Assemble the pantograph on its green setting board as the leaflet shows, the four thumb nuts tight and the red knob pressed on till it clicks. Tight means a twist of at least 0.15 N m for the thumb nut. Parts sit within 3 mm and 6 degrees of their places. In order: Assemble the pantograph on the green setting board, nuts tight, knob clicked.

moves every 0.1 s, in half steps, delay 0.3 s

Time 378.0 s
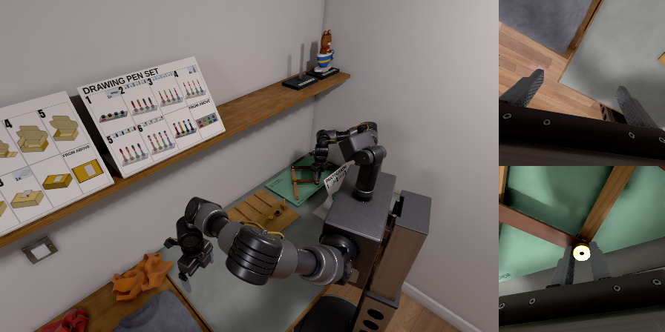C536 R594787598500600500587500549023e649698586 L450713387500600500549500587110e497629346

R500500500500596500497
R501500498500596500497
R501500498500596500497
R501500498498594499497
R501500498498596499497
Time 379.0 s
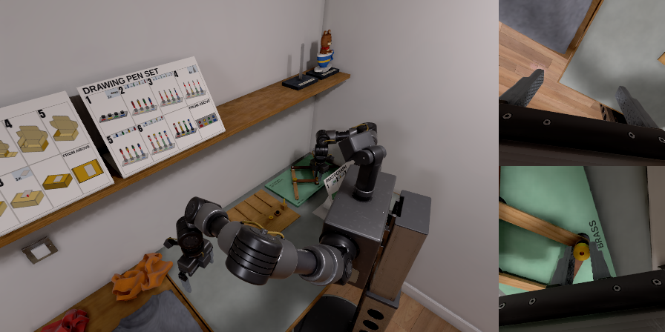C536 R594787598500600501545500411023e649699586 L450713387500600500549500587110e497629346

R500500500500588500497
R501500498499570502497
R501500498499544502497
R500500500500522500500
R500500500500506500497
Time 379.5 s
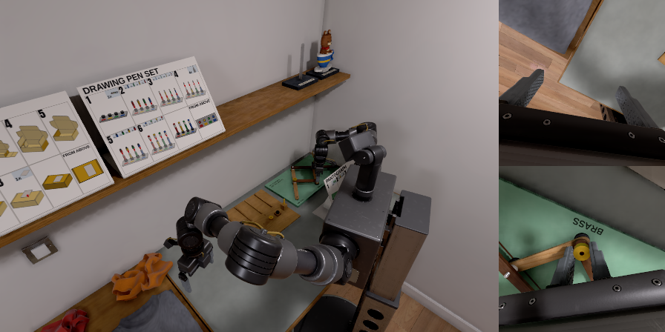C536 R594787598501600500470500404023e649698586 L450713387500600500549500587110e497629346

R500500500500500500497
R500500500500500500497
R500500500500500500497
R500500500500500500510
hold
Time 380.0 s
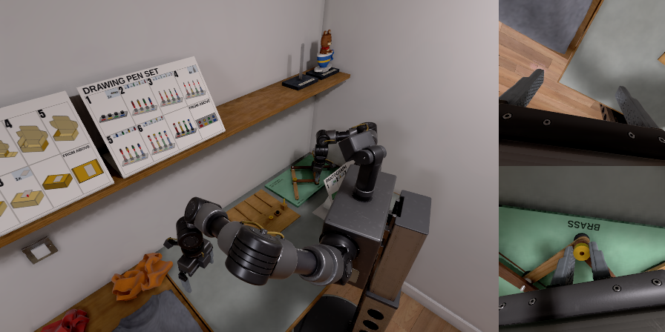C536 R594787598500600500457500410023e649698586 L450713387500600500549500587110e497629346

hold
hold
R500500500500496500500
R500500500500480500500
R500500500500458500500
R500500500500430500500
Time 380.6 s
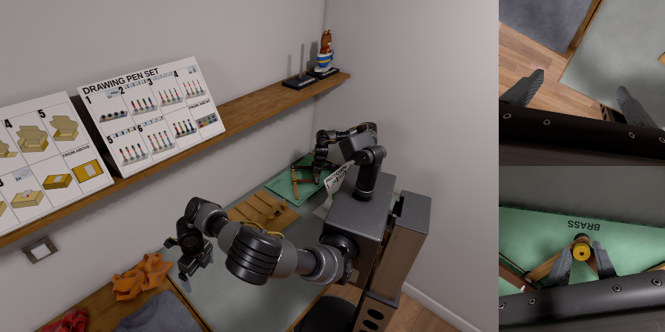C536 R594787598500600500458500409033e649698586 L450713387500600500549500587110e497629346

R500500500500408500500
R500500500500396500500
R500500500500394500500
R500500500500394500500
R500498500500394500500
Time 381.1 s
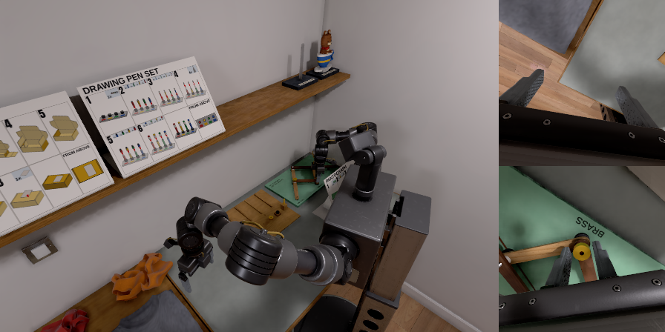C536 R594787598500600500516500401033e649698586 L450713387500600500549500587110e497629346

R500498500500394500500
R500500500500394500500
R501500498500392500500
R500500500500394500500e499494502
R500500500500394500500
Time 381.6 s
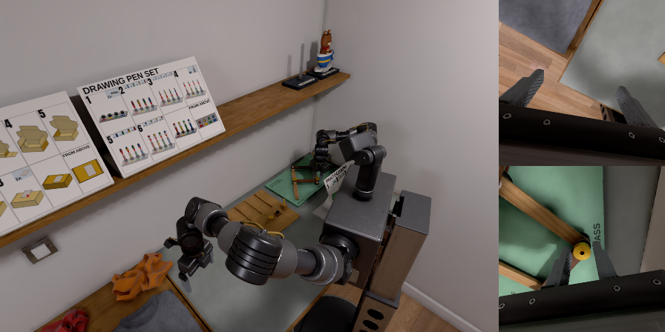C536 R594787598500600500587500451033e649699586 L450713387500600500549500587110e497629346

R498500499502394501500
R501500498500394500500
R500498500500394500500
R500500500500394500500
R500500500500396500500
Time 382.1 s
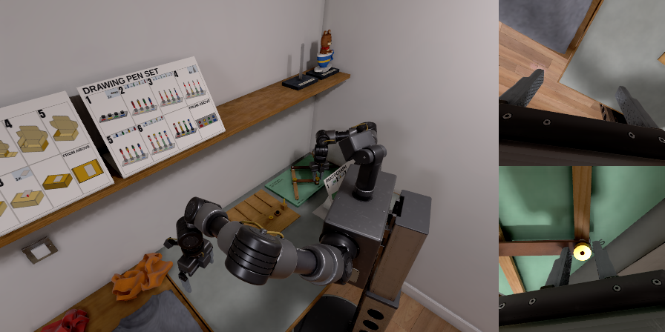C536 R594787598500600500593500537033e649698586 L450713387500600500549500587110e497629346

R500500500500412500500
R500500500500436500500
R500500500500464500500
hold
hold
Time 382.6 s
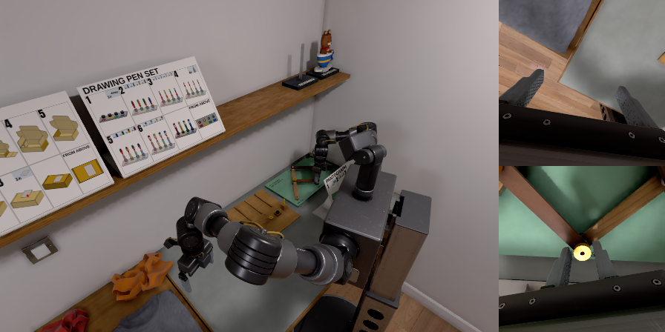C536 R594787598500600500541500591033e649698586 L450713387500600500549500587110e497629346

R500500500500500500497
R500500500500500500497
R500500500500500500497
R500500500500502500497
R500500500500502500497
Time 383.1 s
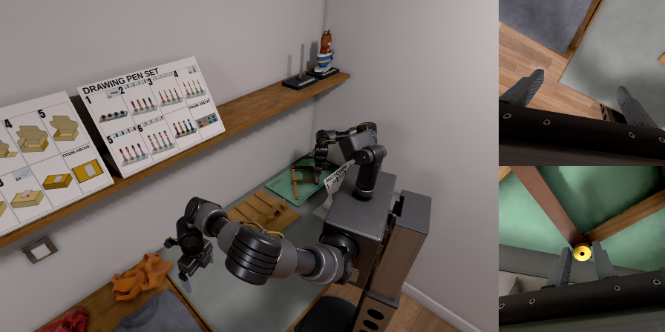C536 R594787598500600500534500594030e649698586 L450713387500600500549500587110e497629346

R500500500500500500497
R501500498500500500497
R501500498500500500497
hold
R500500500500500500497
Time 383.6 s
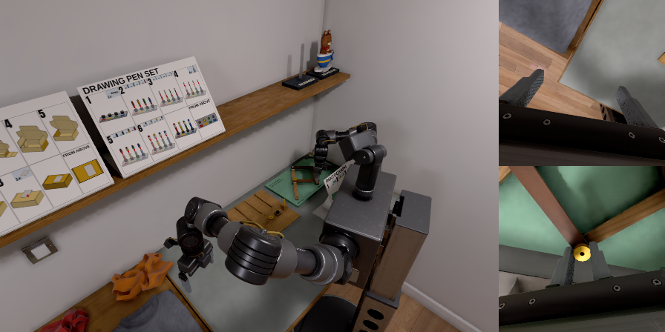C536 R594787598500600500535500594023e649698586 L450713387500600500549500587110e497629346

R500500500500500500497
R500500500500500500497
R500500500500500500497
R500500500500500500497
R500500500500500500497
R500500500500500500497
R500500500500500500497
R500500500500500500497
R500500500500510500497
R500500500500526500497
R500500500500550500497
R500500500500574500500
R500500500500590500500
R500500500500594500500
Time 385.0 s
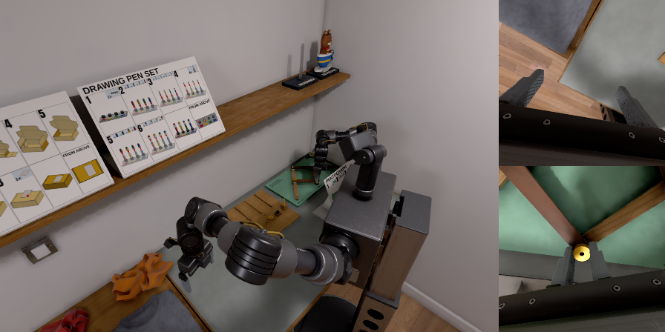C536 R594787598500600500550500587023e649698586 L450713387500600500549500587110e497629346

R501500498500596500500
R501500498500596500500
R501500498500596500500
R501500498500596500500
R500500500500596500500
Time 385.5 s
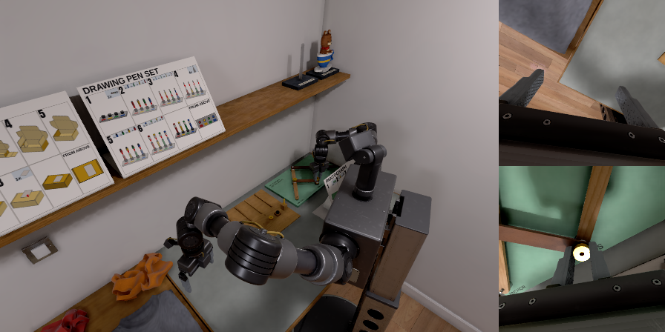C536 R594787598500600500596500527023e649699586 L450713387500600500549500587110e497629346

R501500498500596500500
R500500500500596500500
R499500497500596500500
R498500499500596500500
R500500500500596500500
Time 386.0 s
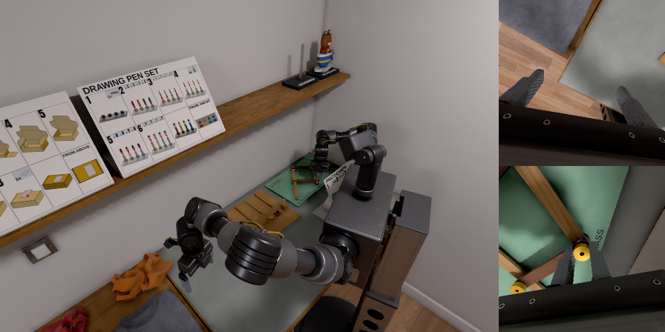C536 R594787598500600501586500449023e649699586 L450713387500600500549500587110e497629346

R500500500499596502500
R500500500499596502500
R500500500500596500497e499494502
R500500500498596499497
R500500500498586499500
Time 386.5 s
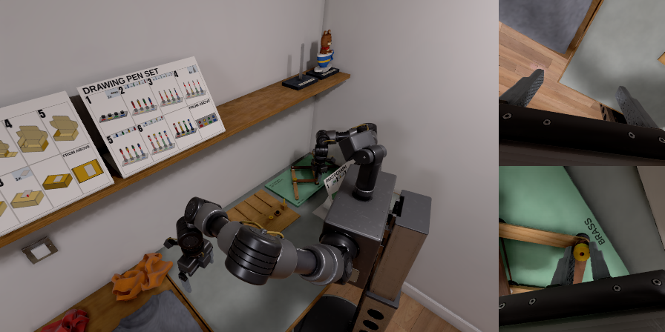C536 R594787598500600500523500403023e650699585 L450713387500600500549500587110e497629346

R500500500500568500500
R501500498500544500497
R501500498500522500497
hold
hold
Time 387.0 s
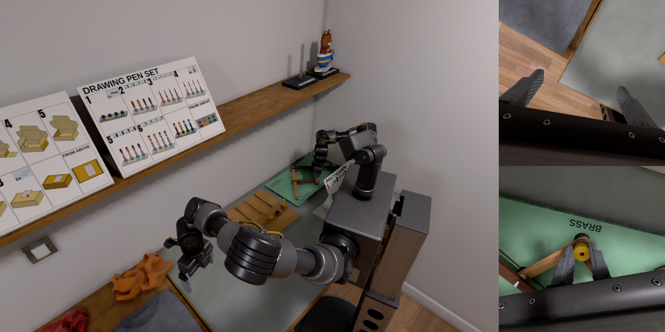C536 R594787598500600500460500408023e649699586 L450713387500600500549500587110e496628346

R500500500500500500515
R500500500500500500510
hold
hold
R500500500500496500500
R500498500500480500500
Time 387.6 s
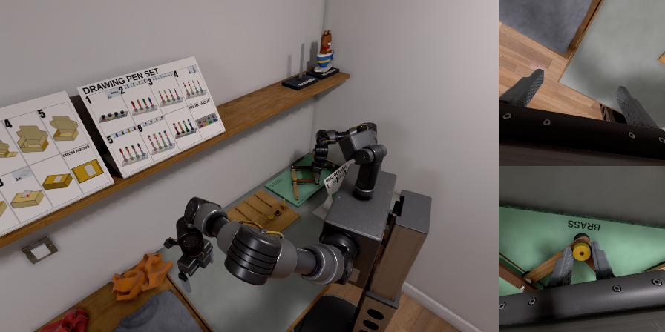C536 R594787598500600500457500410035e649699586 L450713387500600500549500587110e496628346

R498498499500458500500
R500498500500430500500
R500500500500408500500
R500500500500396500500
R500500500500394500500
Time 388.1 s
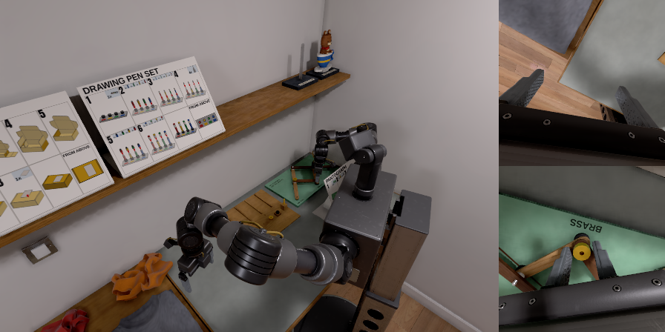C536 R594787598500600500481500402033e649699586 L450713387500600500549500587110e496628346

R500500500500394500500
R500500500500394500500
R500500500500394500500
R500500500500394500500
R500500500500392500500
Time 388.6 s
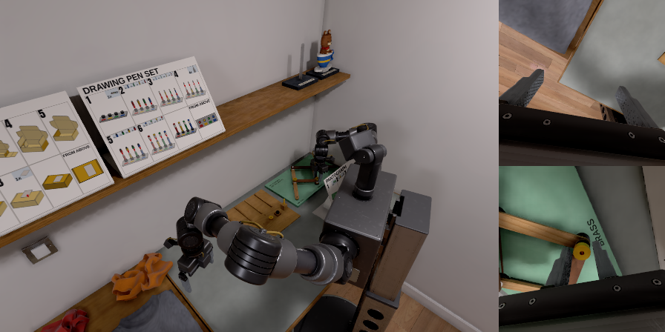C536 R594787598500600500564500423033e649699586 L450713387500600500549500587110e496628346

R500500500500392500500
R501500498500394500500
R501500498500394500500
R500500500500394500500e501494503
R500500500500394500500
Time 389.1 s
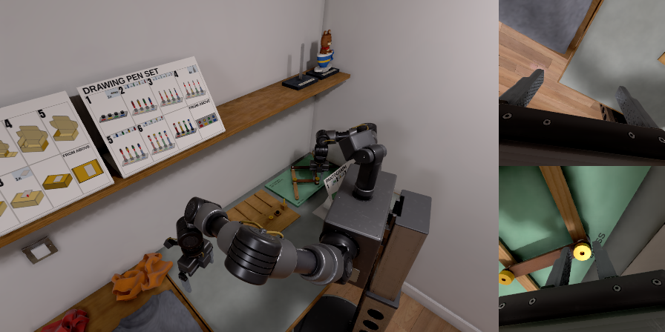C536 R594787598500600500600500503033e649699586 L450713387500600500549500587110e496628346

R499498502500392500500
R502500501500396500500
R500500500500414500500
R501500498500436500500
R501498498500464500500
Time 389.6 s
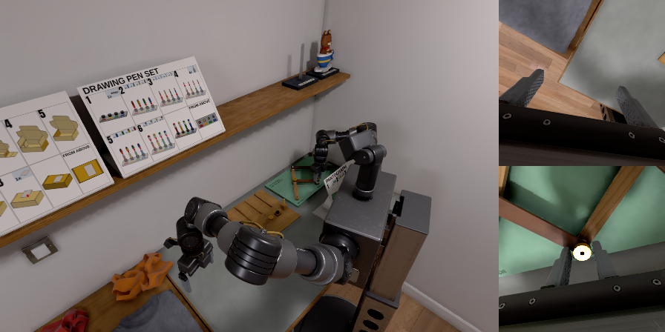C536 R594787598500600500561500579033e649699586 L450713387500600500549500587110e497628346

R500500500
R500500500
R500500500500500500497
R500500500500500500497
hold
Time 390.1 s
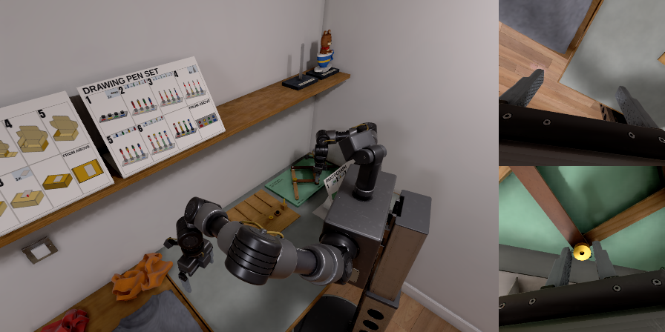C536 R594787598500600500535500594033e649699586 L450713387500600500549500587110e497629346

R500500500500500500497
R500500500500500500497
hold
R500500500500500500497
hold
R501500498500500500497
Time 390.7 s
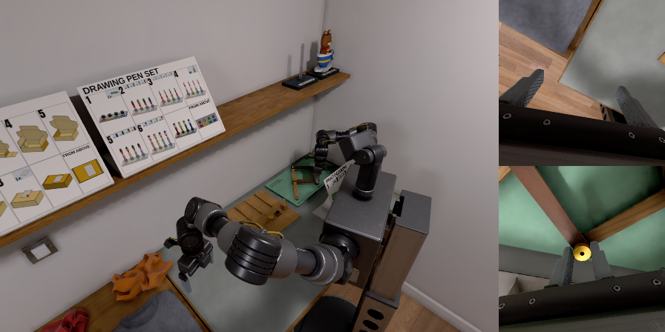C536 R594787598500600500534500594027e649699586 L450713387500600500549500587110e497629346

hold
R501500498500500500497
R500500500500500500497
R500500500500500500497
R500500500500500500497
R500500500500500500497
R500500500500500500497
R500500500500510500497
R500500500500528500497
R501500498500550500500
R501500498500574500497
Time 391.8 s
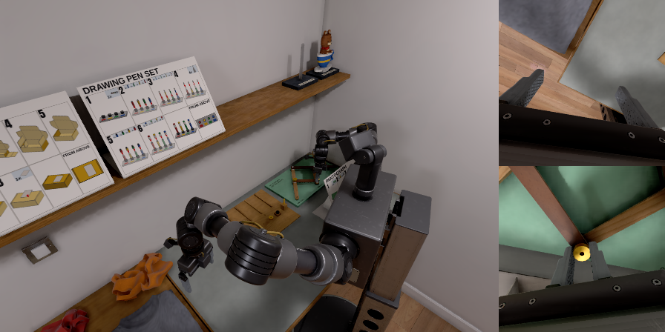C536 R594787598500600500535500594023e649699586 L450713387500600500549500587110e497629346

R501500498500588500497
R500500500500594500500
R500500500499596502500
R500500500500596500500
R500500500500596500500
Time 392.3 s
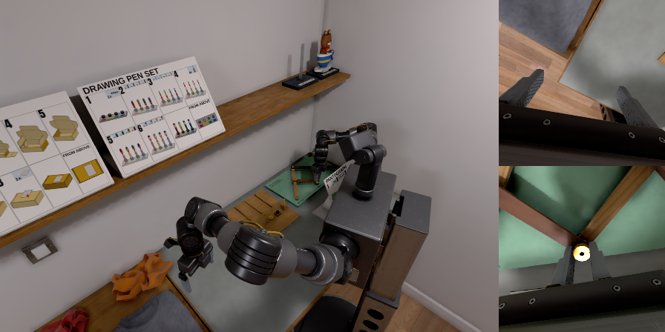C536 R594787598500600501578500563023e649699586 L450713387500600500549500587110e497629346

R500500500500596500500
R500500500500596500500e499494502
R500500500500596500500
R500500500500596500500
R501500498500596500500
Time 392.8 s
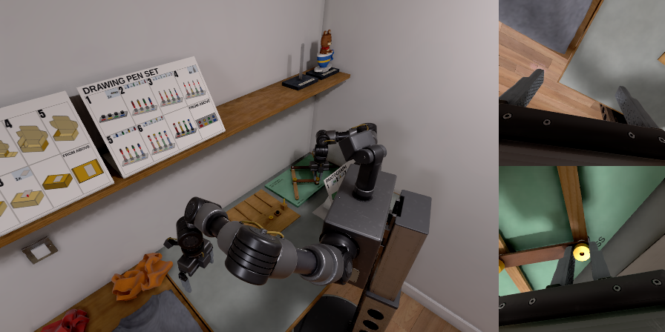C536 R594787598500600500599500487023e649699585 L450713387500600500549500587110e497628346

R499500497500596500500
R500500500500596500500
R500500500500594500500
R500500500499596502500
R498500499500596500500
